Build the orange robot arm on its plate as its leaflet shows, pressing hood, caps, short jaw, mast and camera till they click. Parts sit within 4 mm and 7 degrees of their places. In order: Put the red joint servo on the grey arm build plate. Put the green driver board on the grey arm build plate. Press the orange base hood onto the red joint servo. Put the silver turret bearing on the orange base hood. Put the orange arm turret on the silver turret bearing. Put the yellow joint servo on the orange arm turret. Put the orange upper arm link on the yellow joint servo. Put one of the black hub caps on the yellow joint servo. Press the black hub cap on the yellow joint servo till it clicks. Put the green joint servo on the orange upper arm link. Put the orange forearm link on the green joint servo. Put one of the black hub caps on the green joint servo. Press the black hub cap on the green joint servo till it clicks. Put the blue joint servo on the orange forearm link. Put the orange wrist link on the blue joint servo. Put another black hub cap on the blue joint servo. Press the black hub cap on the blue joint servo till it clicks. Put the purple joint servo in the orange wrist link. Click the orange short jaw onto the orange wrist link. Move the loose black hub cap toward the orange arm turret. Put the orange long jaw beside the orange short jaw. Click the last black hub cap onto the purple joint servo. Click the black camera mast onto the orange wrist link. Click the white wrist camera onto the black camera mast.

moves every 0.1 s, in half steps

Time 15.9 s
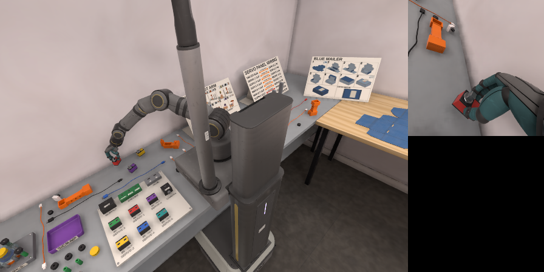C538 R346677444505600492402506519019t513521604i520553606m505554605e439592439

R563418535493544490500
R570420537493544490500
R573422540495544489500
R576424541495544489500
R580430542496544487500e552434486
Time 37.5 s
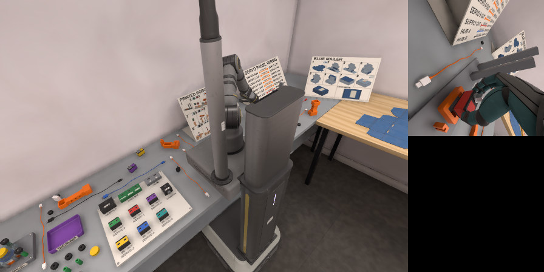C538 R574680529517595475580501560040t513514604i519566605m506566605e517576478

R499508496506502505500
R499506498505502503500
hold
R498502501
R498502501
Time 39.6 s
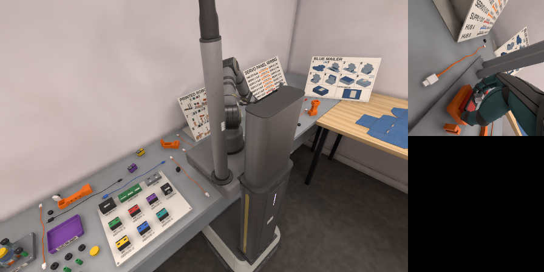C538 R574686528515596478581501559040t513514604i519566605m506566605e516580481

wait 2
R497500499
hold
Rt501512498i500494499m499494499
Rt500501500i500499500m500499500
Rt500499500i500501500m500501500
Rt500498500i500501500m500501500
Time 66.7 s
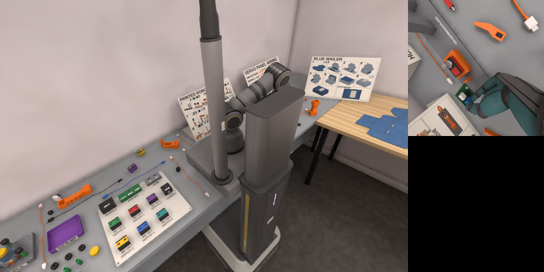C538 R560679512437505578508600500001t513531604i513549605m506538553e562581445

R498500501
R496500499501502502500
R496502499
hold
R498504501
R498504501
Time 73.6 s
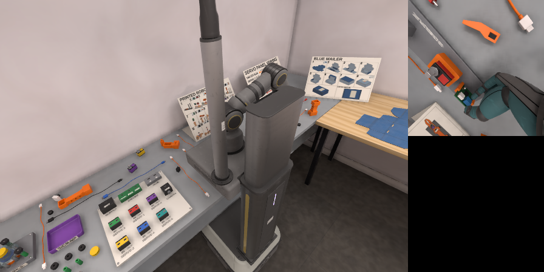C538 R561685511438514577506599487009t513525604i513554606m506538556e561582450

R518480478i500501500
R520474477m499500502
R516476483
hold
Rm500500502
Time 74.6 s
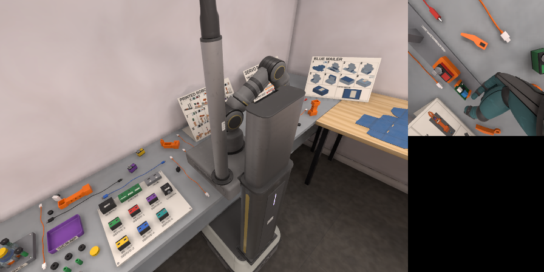C538 R564674506437520575508598481009t513525604i513555606m505537562e556574448

R430454482469490482500
R408474472464488480500
R393482466462488480500
R383490461460486479500
R376496459460486479500
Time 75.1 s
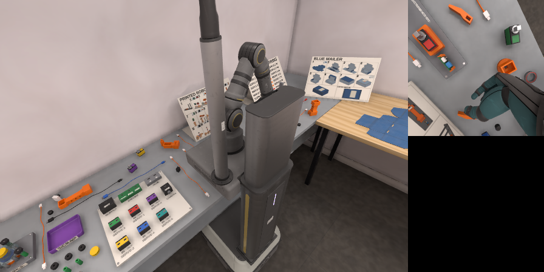C538 R545670499437546562524588459008t513524604i513555606m505536563e536558450

R376502457460486479500
R378504456462486480500
R379508456462486480500
R379510456462486480500
R382510451464486478500
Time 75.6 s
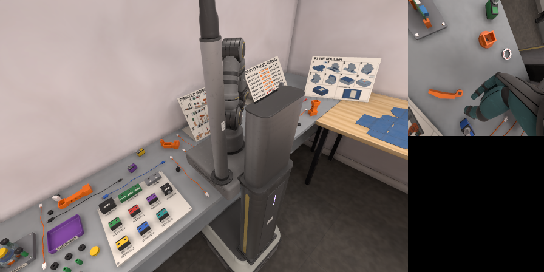C538 R515672487441573536543565438008t513524604i513555606m505536563e517552449

R385510446464486480500e449498505
R387510439466486479500e454502508
R389510438467486481500
R389506434469488480500
R393502431471488482500
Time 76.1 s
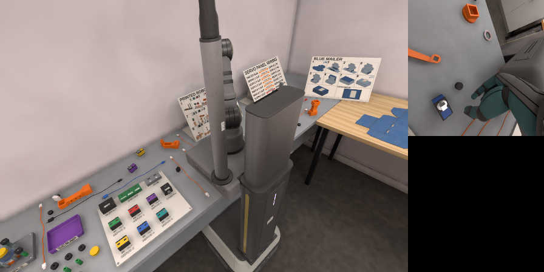C538 R492674474451586512558542430008t513524604i513555606m505536563e505552451

R395498426474490483500
R398496421476490484500
R401492418479492486500
R405488416481492487500
R406484414484494488500
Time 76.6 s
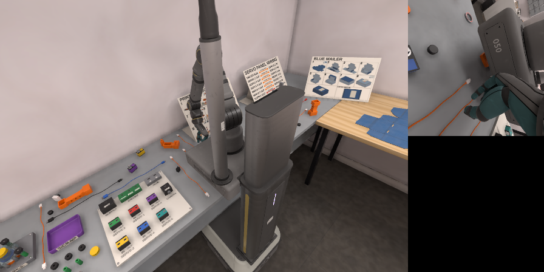C538 R468672453464593491569520430008t513524604i513555606m505536563e494554452

R408480413484494490500
R410476413487494491500e464508492
R412472412489496493500e462508485
R413472410489496493500e448504460
R413472408492498494500e433502426
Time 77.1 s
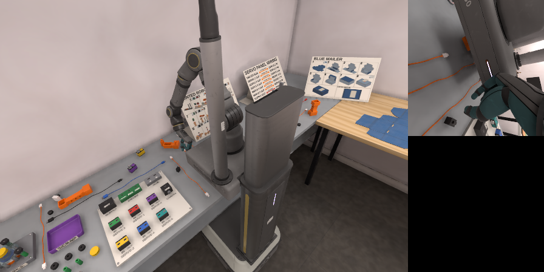C538 R448667433473594482573508432008t513524604i513555606m505536563e484556448

R410474406492498494500e427506401
R409474409494498494500e430512383
R406474414494496494500e433526370
R409474423496496495500e442536365
R436480449e463530401
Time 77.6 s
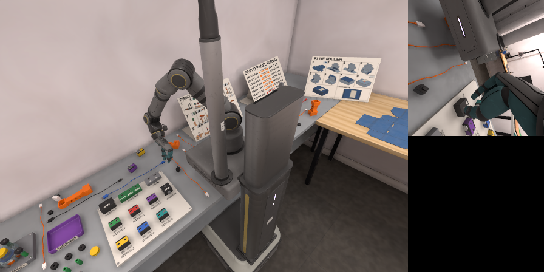C538 R428661413479595478574501433008t513524604i513555606m505536563e468560422

R470490476
hold
hold
R501500502
hold
B497500500
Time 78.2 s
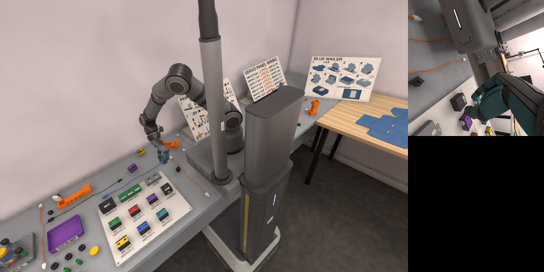C538 R425661411478595478575501433008t513524604i513555606m505536563e466562416

B487500500
B472500500
B458501500
B447501499
B440501499
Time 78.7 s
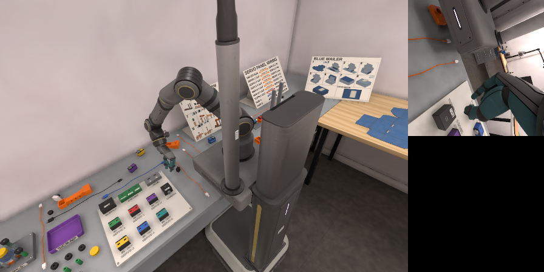C538 R435661399478595477574501433008t513524604i513555606m505536563e475562404

B436500500
B438501500
B443501500
B452501500
B464500500
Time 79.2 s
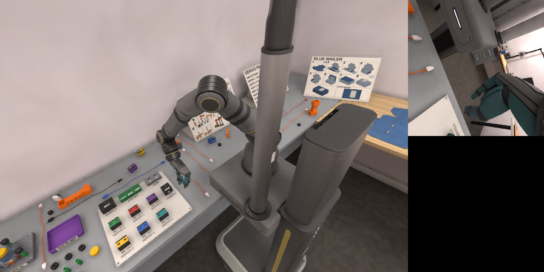C538 R455660374478595478574502433008t513524604i513555606m505536563e494562380

B479500499
B493498500
B500490500
B501478500
B500466500
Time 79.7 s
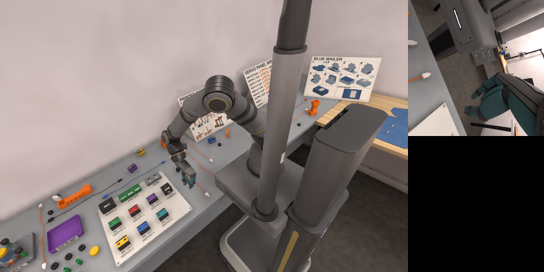C538 R459661374478595478574501433008t513524604i513555606m505536563e500562379

B499455501
R501498502 B499445501
B499438500
B500434500
B500432501
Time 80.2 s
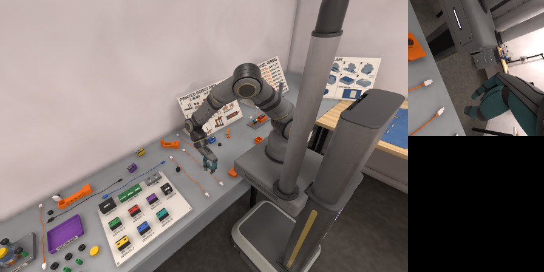C538 R485660394478595478574501433008t513524604i513555606m505536563e522562396

B499431501
B499434501
B499439500
B500447500
B500456500
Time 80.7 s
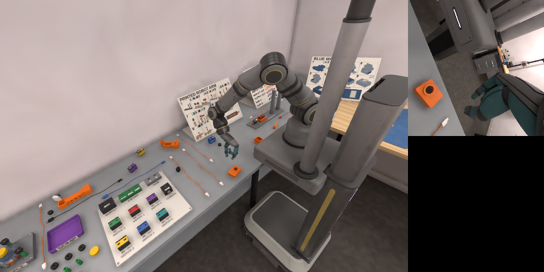C538 R509660413478595477575502433008t513524604i513555606m505536563e548562416

B500467501
B499479501
hold
hold
hold
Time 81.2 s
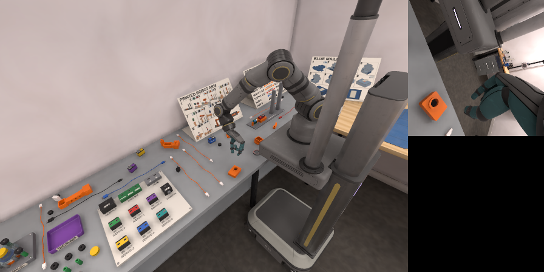C538 R515661417478595478575501434008t513524604i513555606m505536563e555562422

hold
hold
R509536508495494504500t500496500i499503500
R515570514492490507500t500491500i499508500
R513590515495496504500t500486500i500513500
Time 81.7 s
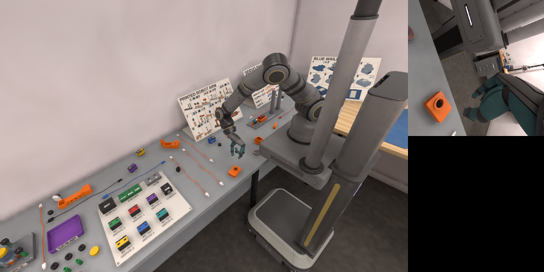C538 R516666417477594475577501436013t513521604i513558606m505536563e552565422

R503582510502504499500t500483500i500517500
R498562501505508496500t500482500i500517500
R497544497505508496500
R499522498504504499500
hold
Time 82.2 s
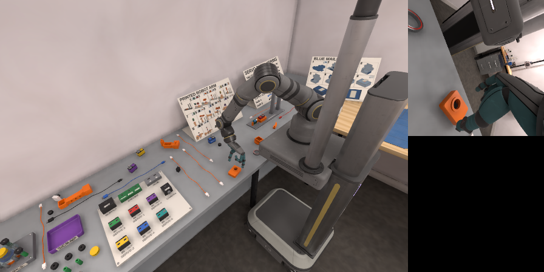C538 R516680418478595478574501433045t512499605i512579606m505536563e545573422

hold
R501500502
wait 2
Rt500499500i501502500m500500503
Rt500496500i503505500m499502518
Rt500493499i505508499m499519535
